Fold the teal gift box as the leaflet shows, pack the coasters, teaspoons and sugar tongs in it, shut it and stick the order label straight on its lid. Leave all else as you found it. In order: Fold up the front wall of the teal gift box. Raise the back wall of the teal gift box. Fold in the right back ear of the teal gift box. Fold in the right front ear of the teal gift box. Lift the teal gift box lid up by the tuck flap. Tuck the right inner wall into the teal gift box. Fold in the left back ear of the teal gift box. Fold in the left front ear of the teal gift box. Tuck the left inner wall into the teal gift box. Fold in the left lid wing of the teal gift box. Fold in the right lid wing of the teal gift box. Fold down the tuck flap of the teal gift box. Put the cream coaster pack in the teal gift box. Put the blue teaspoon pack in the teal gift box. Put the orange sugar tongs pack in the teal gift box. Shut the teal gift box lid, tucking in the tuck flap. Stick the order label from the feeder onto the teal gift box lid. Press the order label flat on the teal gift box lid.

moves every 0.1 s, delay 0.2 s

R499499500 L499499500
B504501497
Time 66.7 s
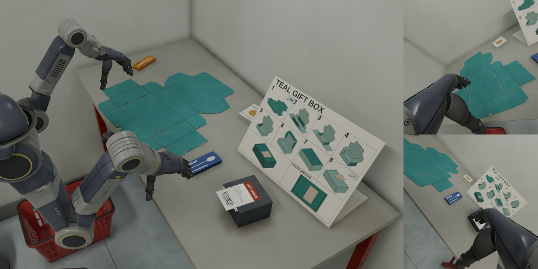C542 R475697417500600500566501575096t515488623i521606624m504606625r487607622l472604602e419709392 L426685524500600500434500424096t515512623i521394624m504394625r487393622l472396602e364693483

B514504489
B527509480
R501501503 L501502503 B538512472
L501503505 B545514467
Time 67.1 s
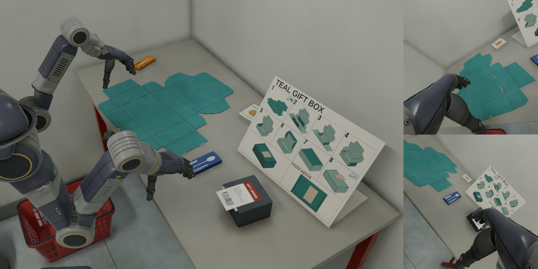C542 R478696418500600500568500573096t515488623i521606624m504606625r487607622l472604602e421708395 L432684526500600501432501427096t515512623i521394624m504394625r487393622l472396602e369693488

B547514465
B544513467
B537511472
B526508480
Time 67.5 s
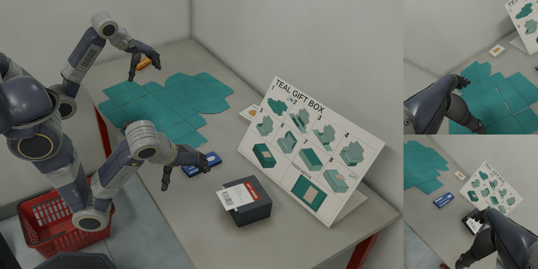C542 R488697426499600499575501566096t515488623i521606624m504606625r487607622l472604602e429709407 L454686538500600500425500434096t515512623i521394624m504394625r487393622l472396602e386693505

B513504490
hold
hold
hold
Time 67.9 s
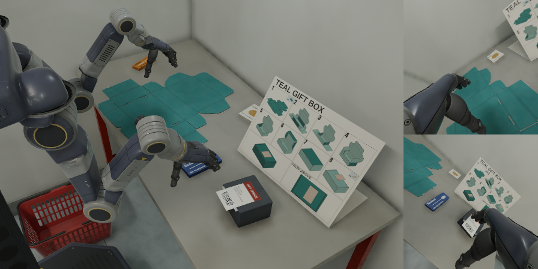C542 R492697427499600500578501563096t515488623i521606624m504606625r487607622l472604602e432709411 L462685540500600500423500437096t515512623i521394624m504394625r487393622l472396602e393693510

hold
hold
hold
hold
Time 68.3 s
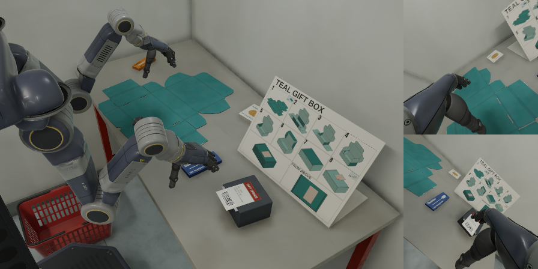C542 R492697426499600500578501563096t515488623i521606624m504606625r487607622l472604602e432709411 L462685540500600500423500437096t515512623i521394624m504394625r487393622l472396602e393693510

hold
hold
hold
Rt509505502i500504498m500501500
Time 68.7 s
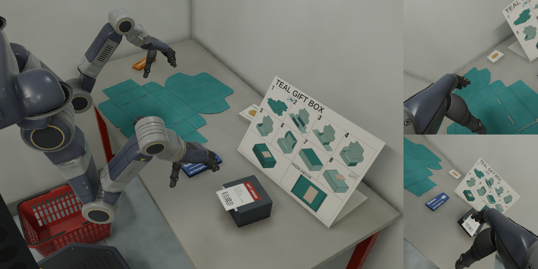C542 R491697426499600500578501563096t515488623i521606624m504606625r487607622l472604602e432709411 L462685540500600500423500437096t515512623i521394624m504394625r487393622l472396602e393693510

Rt540529500i501512494m500511498r500505499l500501499
Rt559560485i504528483m500527493r498515494l497504497
Rt548584465i505535474m500535486r497524488l493512491
Rt506587453i505529476m501530483r496526484l489518485
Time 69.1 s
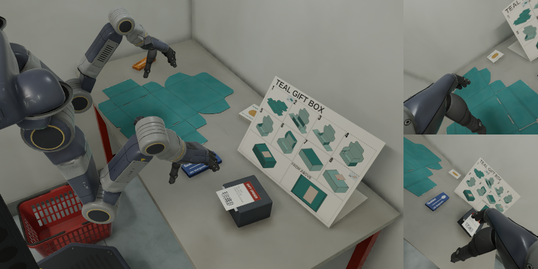C542 R492697427499600500578501563089t554514623i522616620m504619623r487613620l472604603e432709411 L462685540500600500423500437096t515512623i521394624m504394625r487393622l472396602e393693510

Rt482560464i502514486m501516488l491516485
Ri501505494m500510491r498510492
Rt489510494i500502497m500506494r499508492
Rt495504498r499506493 Lt500499500i500501500m500502500r500502500l500501501
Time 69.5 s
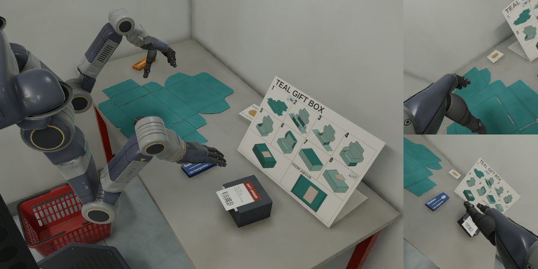C542 R492697426499600500578501563030t561600576i526641600m505649606r483639604l461622587e432709411 L462685540500600500423500437096t515512623i521394624m504394625r487393622l472396602e393693510

R499500500t497502499m500502498l499501499 L498500500t500490501i500510501m500510500r500510500l500507504
R499501501500499500500t498501500 L498501500t500489501i500513501m500512500r500512500l500508504
R498503504501497500500 L497502501t500492501i500507501m500512500r500511500l501508504
R497504507501496499500i501503496 L497504502t500494500i500505500m500505500r500505500l501503501
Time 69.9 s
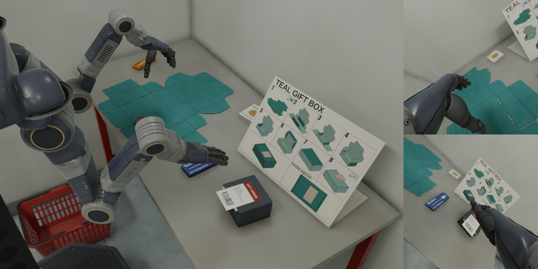C542 R492697427499600500577501564028t556604574i526640601m504653602r482645597l460623585e432709411 L461686540500600500423500437082t515502624i521406625m504404625r487404622l472403606e393693510

R496507510501494499500 L496506503t500494501m500501500r500503500l500503501
R495511513502491499500t501500500 L494509504t500499500i500499500m500501500r500501500l500501500
R494513516503489499500 L492513505t500495500i500501500m500502500r500501500l499500500
R493514518503488499500 L491517505t500485500i500507501m500505500
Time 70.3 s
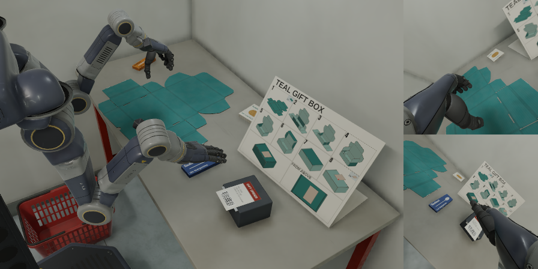C542 R491701431500600502571499571029t556604575i527641601m504653602r482645597l460623585e427709410 L460688542500600500423500437075t515497625i521408626m504407625r488408622l473409608e391695510

R493515520503488499500 L489519507t500501500i500499500m500501500
R493516521503488499500t498501500 L488522508500499500500t500505500i500499500m500499500
R494515520503488499500 L487524508l500497499
R494514519503487499500 L487524508
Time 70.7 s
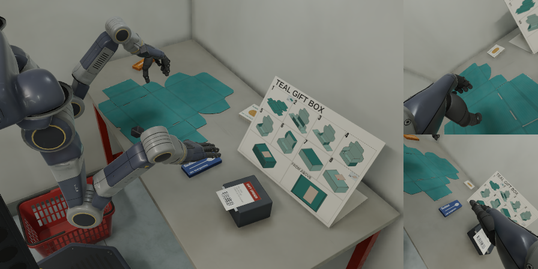C542 R488707440500600506557495582029t557603575i527641601m504653602r482645597l460623585e420710408 L456697544500600500423500436070t515495625i521408626m504410625r488408622l473410609e384699508

R494515519503487499500t501500500 L486525508
R494516519503488499500 L486526508
R494516519503488499500 L486526509
R494516519503488499500t499500500 L487525508
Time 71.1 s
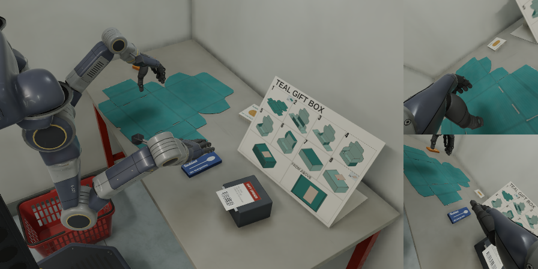C542 R486714449500599510540491591029t557603574i527641601m504653602r482645597l460623585e417710407 L450708548500600500423500436074t515498625i521409626m504409625r488408622l473407608e375704504

R494516520503488499500t498501500 L487526508500499500500
R494517520503487499500 L486526509
R494517519503487499500t499500500 L487526509
R495516519504487499500 L489525507
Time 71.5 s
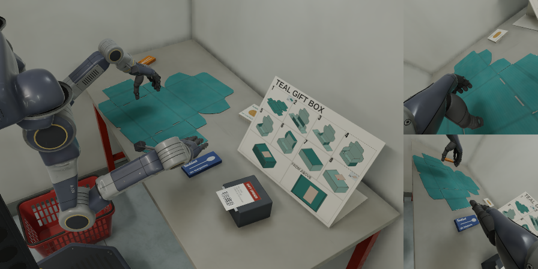C542 R483722458499599514521487597028t556604574i527641601m504653602r482645597l460623585e417710406 L445720552500600500424500436074t515498625i521409626m504409625r488408622l473407608e368707500

R494516519503487499500 L490523505
R494515519503488499500t500501500 L491521504
R494515519503488499500 L493520504
R494516519503488499500 L495520503500499499500
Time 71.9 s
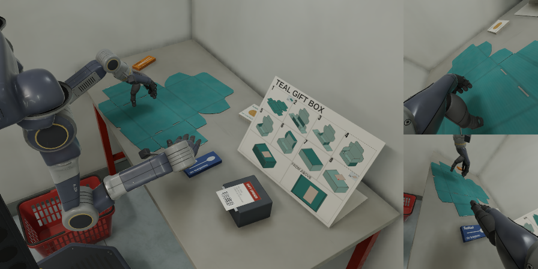C542 R481730468496598519500481598029t556604574i527641601m504653602r482645597l460623585e418710407 L440731555500600500424500436074t515498625i521409626m504409625r488408622l473407608e362709497

R494515519503488499500t499500500 L497518502
R494515519503488499500t501500500 L497515501
R495514518503488499500t500499500 L498512500
R496513517503489499500t501500500 L499510500
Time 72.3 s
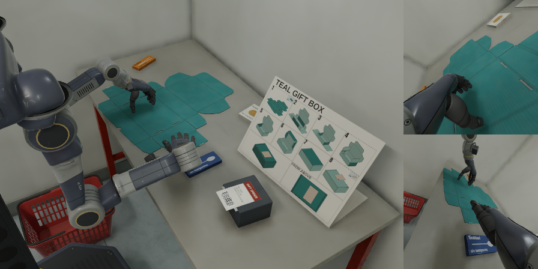C542 R478736475494598521484478596028t555604574i527641601m504653602r482645597l460623585e422710409 L439738556500600500424500435074t515498625i521409626m504409625r488408622l473407608e359709494

R497511514502492499500t499500500 L499507500
R497508510502494499500 L499504499
R498505506502496500500t499500500 L499502499
R498502503501498500500 L499501499
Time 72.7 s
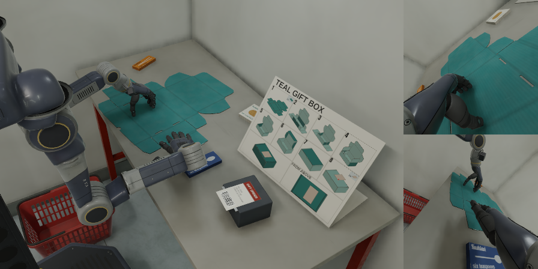C542 R477741482492597523471475592028t555604574i527641601m504653602r482645597l460623585e426709411 L439742556500600500424500435074t515498625i521409626m504409625r488408622l473407608e359710494

R499500501500499500500
R499500500 L499500500
hold
hold
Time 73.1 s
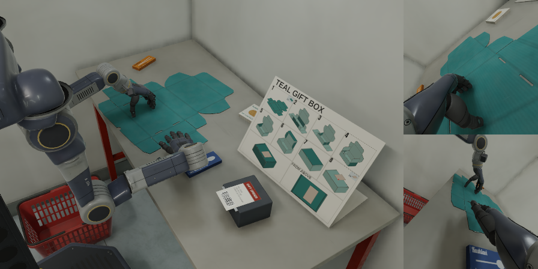C542 R477742483491597524468475591028t555604574i527641600m504653602r482645597l460623585e427709412 L439743556500600500424500435074t515498625i521409626m504409625r488408622l473407608e358710494

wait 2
R499499499
L499498499
R499499499
R499499499
hold
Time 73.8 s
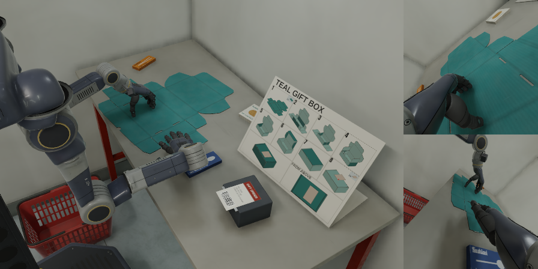C542 R477742483491597524469475591028t555604574i527641600m504653602r482645597l460623585e427709411 L439742556500600500424500435074t515498625i521409626m504409625r488408622l473407608e358710494

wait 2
L500502499
L500504499
L499504500
L499503500
L499502500
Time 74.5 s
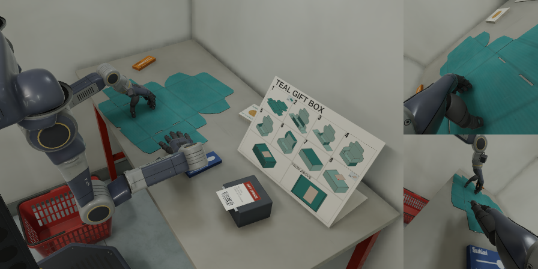C542 R477742483491597524469475591028t555604574i527641600m504653602r482645597l460623585e427709411 L439744556500600500424500435074t515498625i521409626m504409625r488408622l473407608e358710493

L499502499
L499503499
L499504499t500501499i500499499
L499500500500500500500t500496500i500501500m500501500
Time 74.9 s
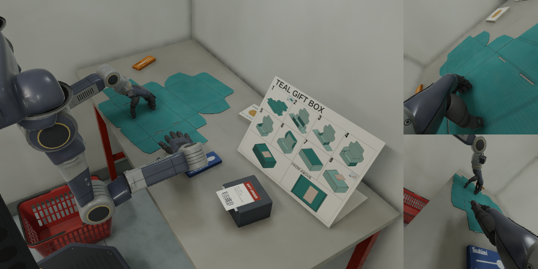C542 R477742483491597524469475591028t555604574i527641600m504653602r482645597l460623585e427709411 L439744556501600500424501435074t515498625i521409626m504409625r488408622l473407608e358710493

Lt500489500i500504500m500503500
Lt501484500i500508500m500504500
L499500499i500507500
hold
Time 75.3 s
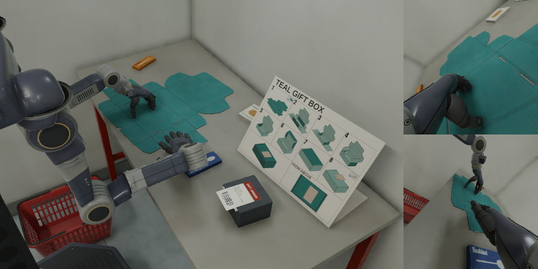C542 R477742483491597524469475591029t555604574i527641600m504653602r482645597l460623585e427709411 L439744556501600500424501435065t515492625i521413626m504412625r488408622l473407608e358710493

hold
Lt499508500i500498500m500501500r500505500l500504501
Lt499516500i500492500m500496501r500501500l499500500
Lt499518499m500496500r500499500l500499500
Lt500515499m500496500
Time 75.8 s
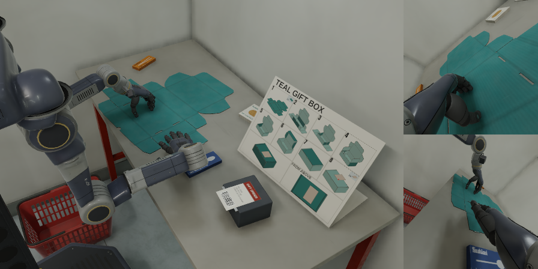C542 R477742483491597524469475591029t555604574i527641600m504653602r482645597l460623585e427709411 L439744556501600500424501435057t515487625i521415626m504413625r488410622l473409608e358710493

Lt502501500i500498500m500497500r500498500l500499500
L499500499500500501500m500494501l500489495
Lm500492501l500489495
Lm500491500l500491495
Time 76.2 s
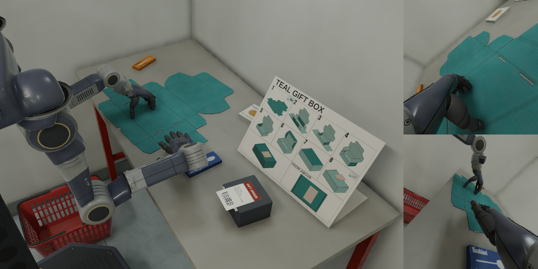C542 R477742483491597524469475591029t555604574i527641600m504653602r482645597l460623585e427709411 L439744556501600501424501435077t516502624i521408626m504410625r488408622l472407608e358710493

Lm500492500
Lm500496500
Lm500502500
Lm500507500
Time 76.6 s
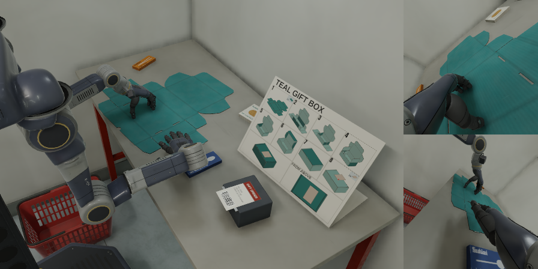C542 R477742483491597524469475591029t555604574i527641600m504653602r482645597l460623585e427709411 L439744556500600501424501435078t517499625i521408626m504403625r488408622l473399604e358710493

Lm500509500
L499500500m500508500
hold
hold
hold
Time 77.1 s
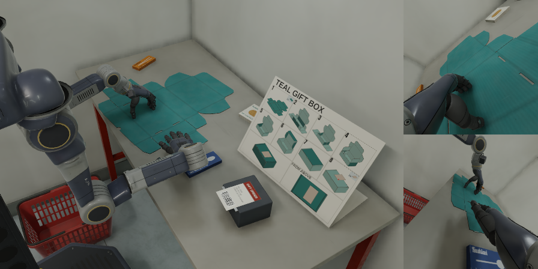C542 R477742483491597524469475591029t555604574i527641600m504653602r482645597l460623585e427709411 L439744556500600501424500435074t517499625i521408626m504410625r488408622l473399604e358710493

L499501499500500499500
L499502499
L499502499
hold
hold
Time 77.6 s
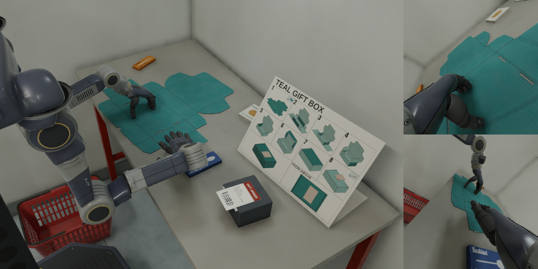C542 R477742483491597524469475591029t555604574i527641600m504653602r482645597l460623585e427709411 L439744556501600501424501435074t517499625i521408626m504411625r488408622l473399604e358710493

L498502499501501500500t499500500
L497502498m500501500
L495503497
L493503497500501499500
L500500500500500500500t498504499
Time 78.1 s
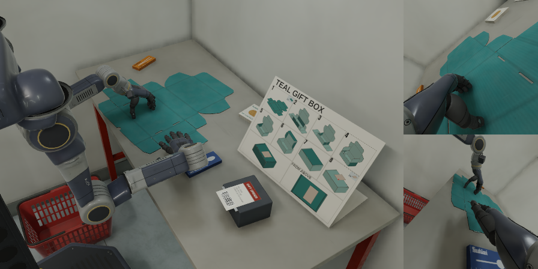C542 R477742483491597524469475591029t555604574i527641600m504653602r482645597l460623585e427709411 L438744556501600501424502436071t517496625i521408626m504412625r488408622l473399604e357710492

Lt498504499
L502499501
Lt501500500
hold
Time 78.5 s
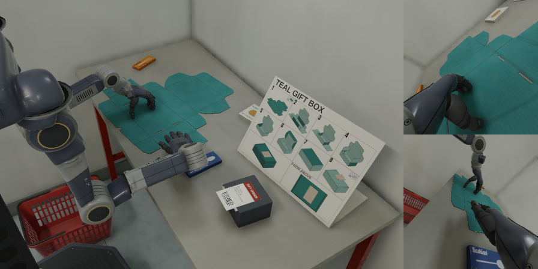C542 R477742483491597524469475591029t555604574i527641600m504653602r482645597l460623585e427709411 L439744556501600501424501435075t515500624i521408626m504412625r488408622l473399604e357710493

L500499500t500503501i500495500m500490501r500495500l499503502
L503497503t499511499i500487499m500482500r500488500l499497499
L505496505t499512499i500487499m500483500l499496498
L505497505m500489499r500492500
Ri500502497 L504498504m500497500r500496500
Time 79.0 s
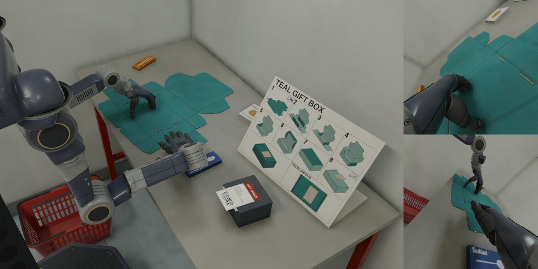C542 R477742483491597524469475591029t555604574i527642600m504653602r482645597l460623585e427709411 L440744557501600501424502435093t515507624i521398625m504399626r487399622l472399604e359709494

L504499503
L503500502
L502501501
L501503500
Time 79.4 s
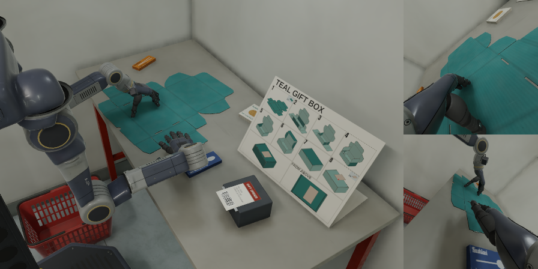C542 R477742483491597524469475591029t555604574i527641600m504653602r482645597l460623585e427709411 L442743559501600501424501435096t515512623i521395625m504393625r487393622l471396602e361709496

L500503500
L499503500
L499503499
L499503499
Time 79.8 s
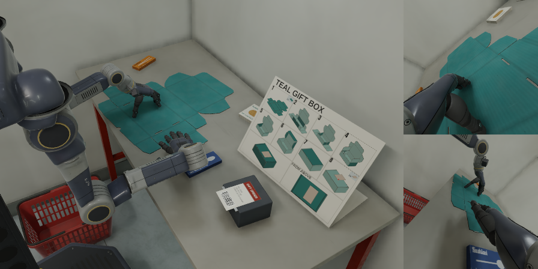C542 R477742483491597524469475591028t555604574i526641600m504653602r482645597l460623585e427709411 L442744559501600502424502436096t515512623i521395625m504394625r487393622l471396602e361709496

L499503499
hold
hold
L498504499500500500500
L498504499500500499500
